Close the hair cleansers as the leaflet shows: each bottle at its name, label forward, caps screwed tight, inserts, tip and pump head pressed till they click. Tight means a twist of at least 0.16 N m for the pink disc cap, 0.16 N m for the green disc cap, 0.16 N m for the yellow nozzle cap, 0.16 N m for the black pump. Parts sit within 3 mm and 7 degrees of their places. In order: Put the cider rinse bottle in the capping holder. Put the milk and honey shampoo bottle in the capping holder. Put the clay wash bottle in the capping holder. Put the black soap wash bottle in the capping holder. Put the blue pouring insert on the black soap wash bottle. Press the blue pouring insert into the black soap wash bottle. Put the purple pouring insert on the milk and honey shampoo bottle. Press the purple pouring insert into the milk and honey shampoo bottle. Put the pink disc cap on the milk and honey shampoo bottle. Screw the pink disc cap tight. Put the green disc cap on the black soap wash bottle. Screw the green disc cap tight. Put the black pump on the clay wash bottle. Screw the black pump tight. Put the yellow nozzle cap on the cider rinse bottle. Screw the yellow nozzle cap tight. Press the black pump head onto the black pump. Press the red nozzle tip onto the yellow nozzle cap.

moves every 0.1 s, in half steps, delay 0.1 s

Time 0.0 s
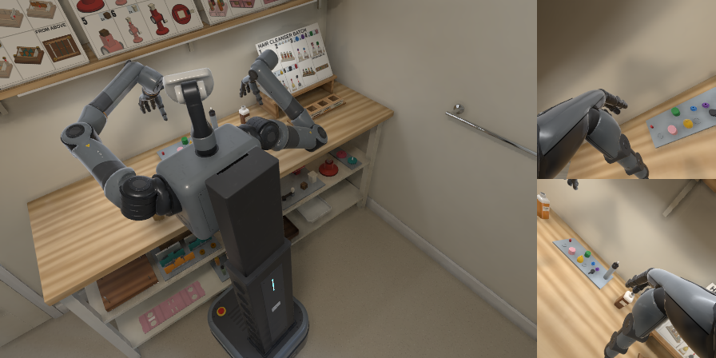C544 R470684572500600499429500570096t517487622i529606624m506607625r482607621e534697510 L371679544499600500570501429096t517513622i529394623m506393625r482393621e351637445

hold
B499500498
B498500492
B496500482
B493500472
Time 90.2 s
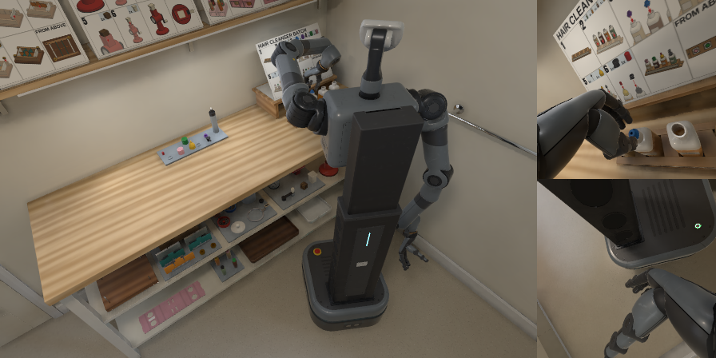C544 R656854455547546425446582516096t517487622i529606623m506607625r482607621e653724478 L545712638499600500586501450022t517473623i525434624m506435624r487460566e509634563

Lt500497500i500504500m500504500
Lt500497500i500504500m500504500
Li500504500m500505500
Lt500497500i500504500m500505500
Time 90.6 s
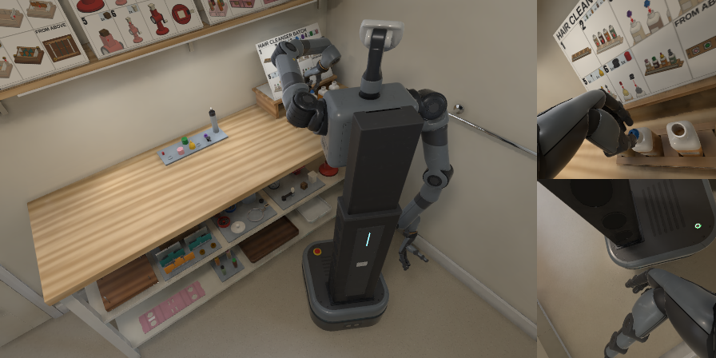C544 R656854455547546425446582516096t517487622i529606623m506607625r482607621e653724478 L545712638499600500586501450012t517469623i525439624m506441624r487460566e509634563

Lt500497500i500504500m500505500
Lt500497500i500504500m500505500
Lt500497500i500505500m500504500
Lt499497500i500505500
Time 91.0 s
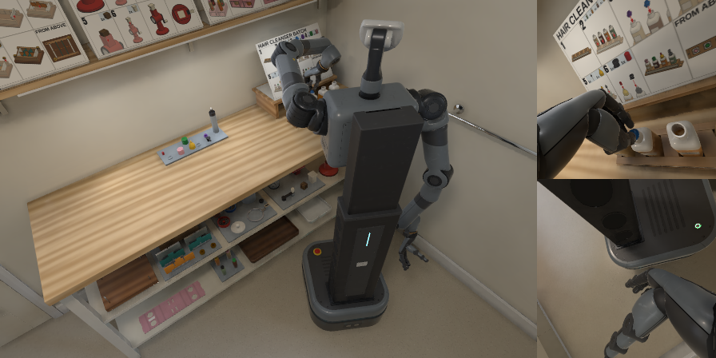C544 R656854455547546425446582516096t517487622i529606623m506607625r482607621e653724478 L545712638499600500586501450003t517465623i524444625m506447625r487460566e509634563

Lt499497500i500504500
Lt500496500
L501504499t500496500
L501510499499500501500t500496500i500501500
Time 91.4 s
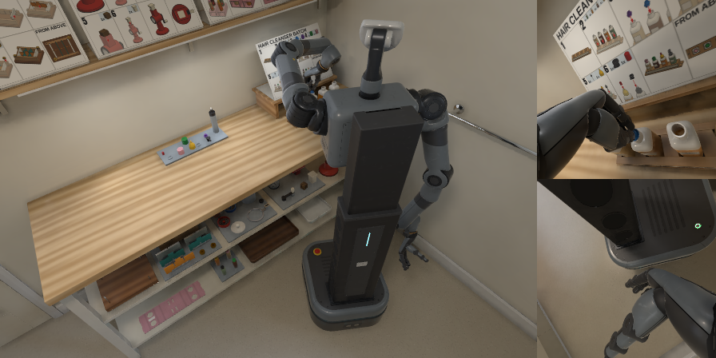C544 R656854455547546425446582516096t517487622i529606623m506607625r482607621e653724478 L545712638499600500586501450000t517462623i524448625m506449625r487460566e509634563

L501512499t500499500m500501500
L501512499t501495498i500504498m500503499r500500499
L500514497t501490496i499506497m500504498r500500497
L501518499t502487495i499507497m500505498
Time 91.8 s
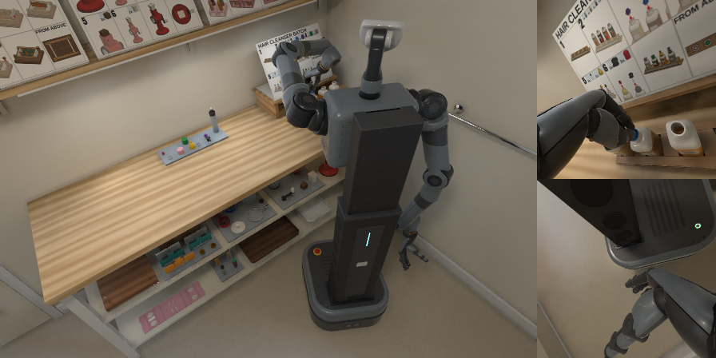C544 R656854455547546425446582516096t517487622i529606623m506607625r482607621e653724478 L545714638498600500586502450000t517460623i524449624m506451623r487460566e510635563

Lr500500497
L501514499i499507498r500500497
L501506499499500499500
L500496500r500500497
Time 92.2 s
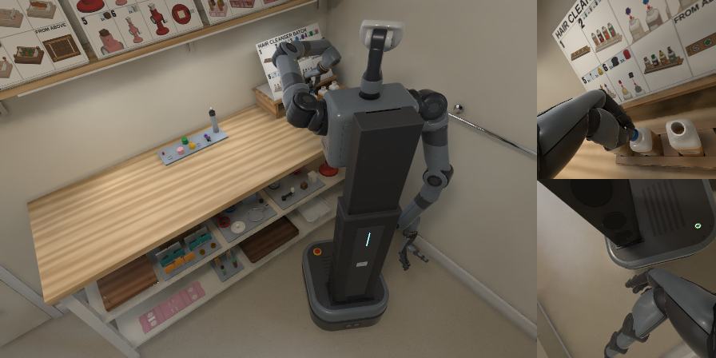C544 R656854455547546425446582516096t517487622i529606623m506607625r482607621e653724478 L545714638498600500586502450000t516459623i524449624m506452623r487460562e510635563

L500490500
L500488500r500499497
L500490497m500503498
Lr500499498
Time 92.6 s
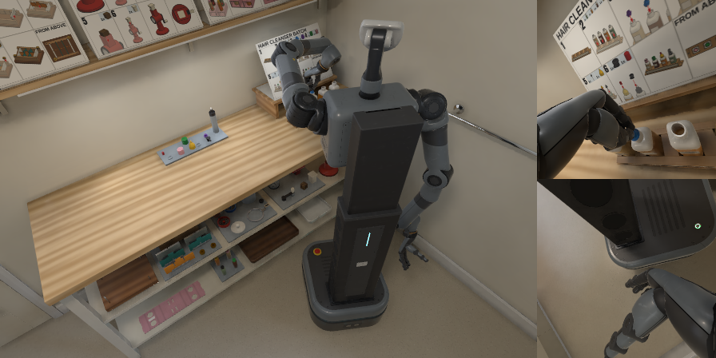C544 R656854455547546425445582516096t517487622i529606623m506607625r482607621e653725478 L545712638499600500586501450000t517459623i524449625m506452623r487459559e510634563

Lr500499498
hold
L499498501t502489496i500506497r500499499
L499480499500498500500t501496498i500500499m500497500r500500502
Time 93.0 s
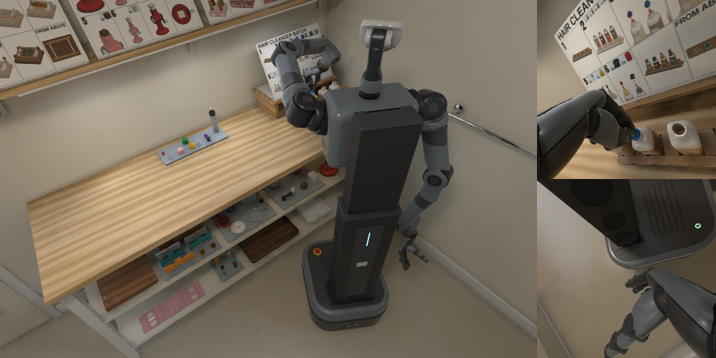C544 R656854455547546425446582516096t517487622i529606623m506607625r482607621e653724478 L545712638499600500586501450000t516459623i524449625m506452623r486458556e509634563

L496462490t501508500i501489500m500486501r500502506
L479460462500496500500t500517501i502484501m500481502r500501507
L458468432500496500500m500483502e441450466
L437478419500496500500t500511501i501489500m500490501r500501505
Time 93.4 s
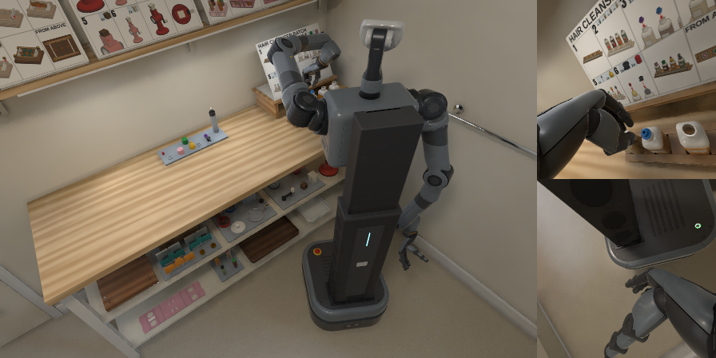C544 R656854455547546425445582516096t517487622i529606623m506607625r482607621e653724478 L543706634498600500587501451009t517465623i525441625m506440624r487459562e506630561

L426488419500496500500m500496500
L416494429497494500500t500502500
L409496441i500499500r500500501
L401498454497496500500
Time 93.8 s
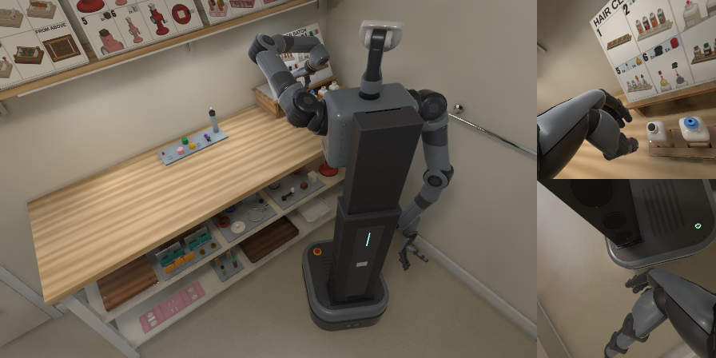C544 R656854455547546425446582516096t517487622i529606623m506607625r482607621e653725478 L526702616499600500589501455030t517476624i526430625m506430625r487460566e489621550

L394500461499494501500
L396500465
L394502467499496501500
L396502471500494500500e447504432
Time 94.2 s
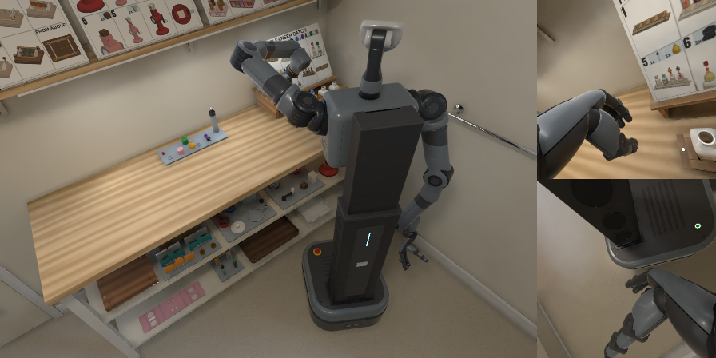C544 R656854455547546425446582516096t517487622i529606623m506607625r482607621e653725478 L503702608499600500590501457030t517476624i526430625m506430625r487460567e473620536

L394500472
L394498472500496500500
L393500471499494501500
L394502469
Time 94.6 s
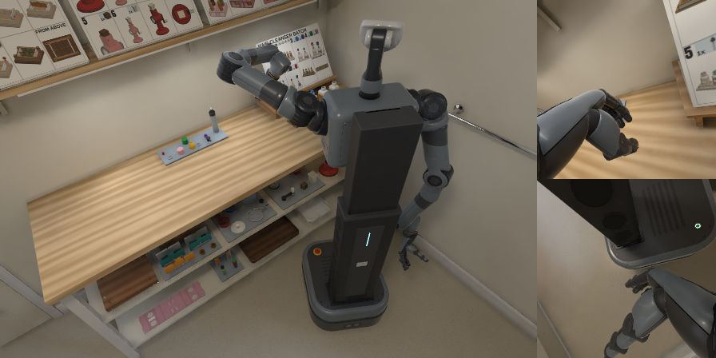C544 R656854455547546425446582516096t517487622i529606623m506607625r482607621e653724478 L480702602499600500592501460030t517476624i526430625m506430625r487460567e462623521

L396502471500496500500
L397500469500494500500
L394500469
L394500469500496500500
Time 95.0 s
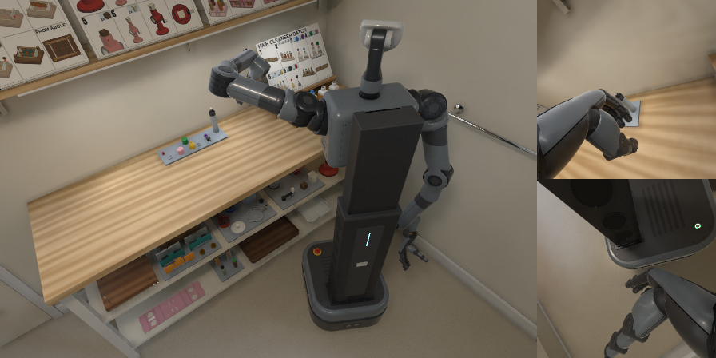C544 R656854455547546425446582516096t517487622i529606623m506607625r482607621e653724478 L458703595499600499593501464030t517476624i526430625m506430625r487460567e455627506

L393500471500494500500
L393502474
L396510477501496501500
L397526484501494501500
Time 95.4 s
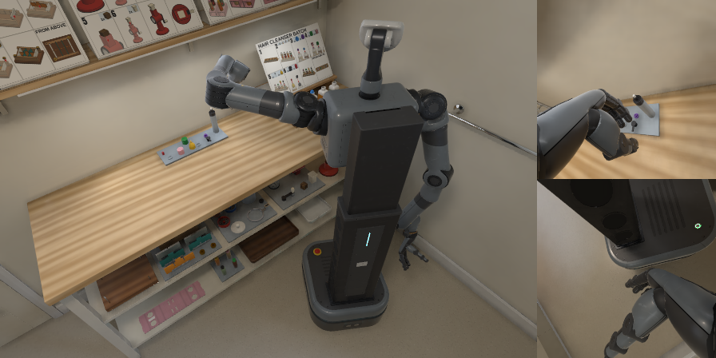C544 R656854455547546425446582516096t517487622i529606623m506607625r482607621e653724478 L437703590499600499594500466030t517476624i526430625m506430625r487460567e453631495

L402542498
L414560512500496500500
L426574522500494500500
L436584529
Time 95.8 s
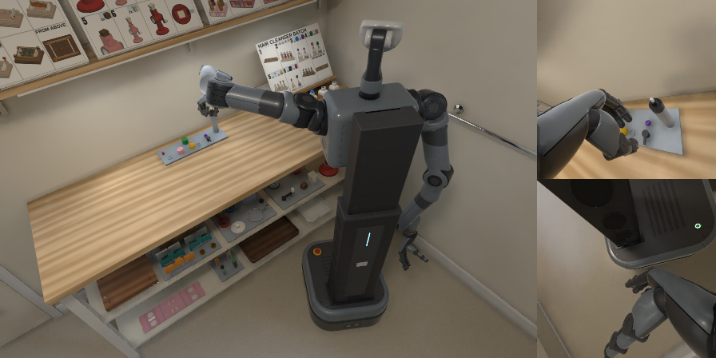C544 R656854455547546425446582516096t517487622i529606623m506607625r482607621e653724478 L414713589500600499595500470030t517477624i526430625m506430625r487460567e452633497

L445586535501496501500e509522586
L450588532501496501500
L457584528501496501500
L474572517
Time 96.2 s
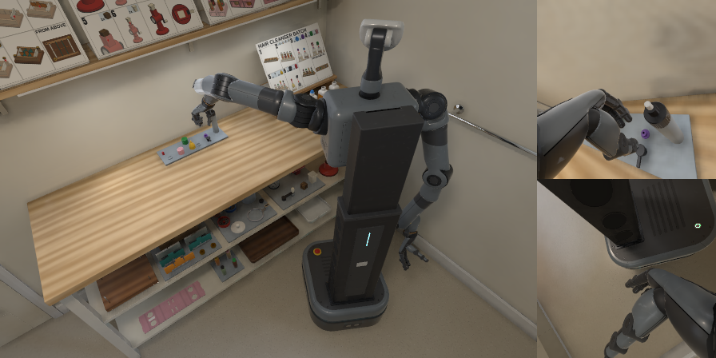C544 R656854455547546425446582516096t517487622i529606623m506607625r482607621e653724478 L402732596500600498596500473030t517477624i526430625m506430625r487460567e454638515

L490552510
L501528504
L504510501
hold
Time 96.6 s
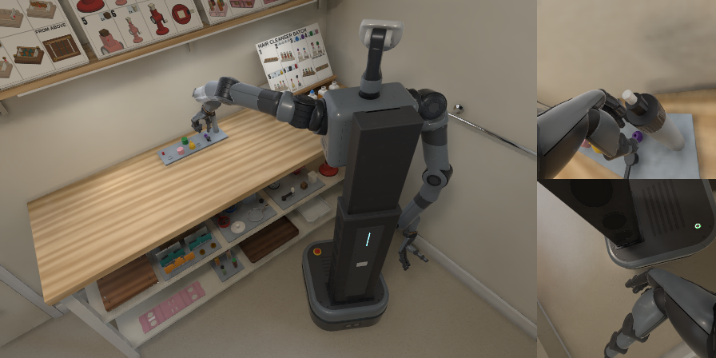C544 R656854455547546425446582516096t517487622i529606623m506607625r482607621e653724478 L399741598499600499596500473030t517477624i526430625m506430625r487460567e455646522

L500500500
L500502500
L501516501501498501500
L503530500
L503532500
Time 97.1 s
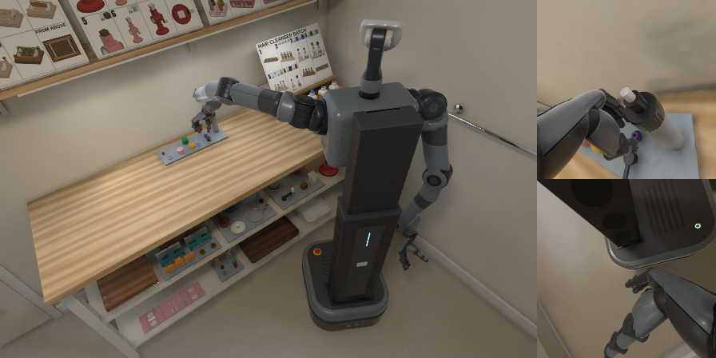C544 R656854455547546425446582516096t517487622i529606623m506607625r482607621e653724478 L399742597499600499596501474030t517477624i526430625m506430625r487460567e456646523

L501522501
L500512500
hold
hold
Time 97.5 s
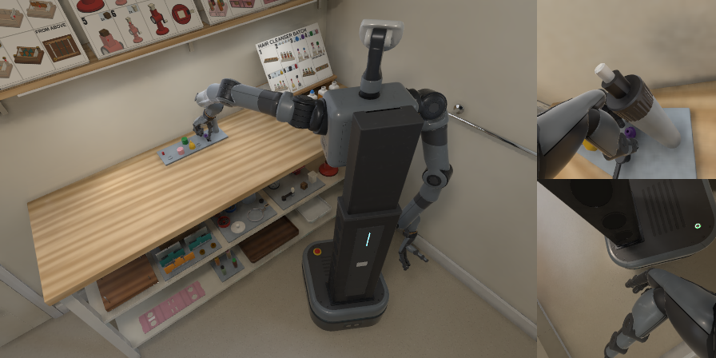C544 R656854455547546425446582516096t517487622i529606623m506607625r482607621e653724478 L400748598499600500597501474030t517477624i526430625m506430625r487460567e456649524

hold
Lt500495500i500505500m500506500
hold
Lt500495500i500505500m500506500
Lt500496500i500505500m500506500
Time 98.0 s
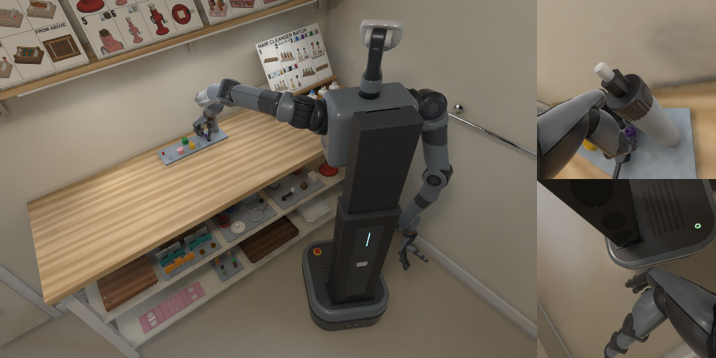C544 R656854455547546425446582516096t517487622i529606623m506607625r482607621e653724478 L400748598499600500597501474023t517473624i525433625m506434625r487460567e456649524

Lt500496500i500505500m500506500
Lt500496500i500505500m500506500
Lt500496500i499505500m500506500
Lt500496500i499505500m500506500
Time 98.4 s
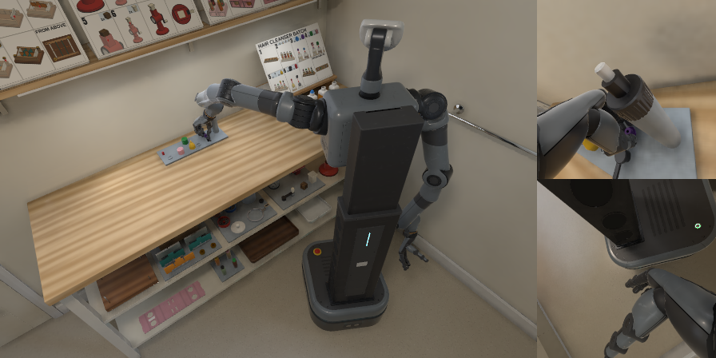C544 R656854455547546425446582516096t517487622i529606623m506607625r482607621e653724478 L400748598499600500597501474012t517469624i525439625m506441625r487460567e456649524

Lt499500500i499506500m500507499
Li499506500
L503492500500502500500t500496499i500501499m500504498
L500474500t501490498i500501499m500504498r500500499
